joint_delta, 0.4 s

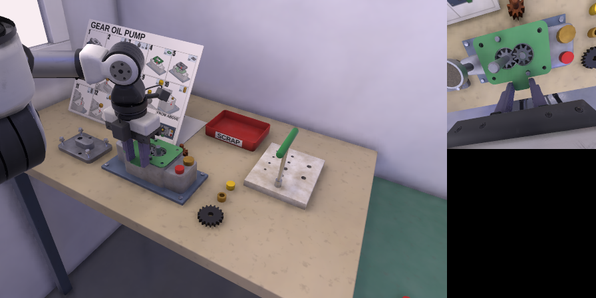R joints -85 85 92 143 97 92 -59, 534 67 85, 3 0 -100, 1 -100 0, 31. Torso joints 669. Base. Camera 124 -335 517, 74 34 -58, 46 -88 7

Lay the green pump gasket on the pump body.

R500499505500505498500497
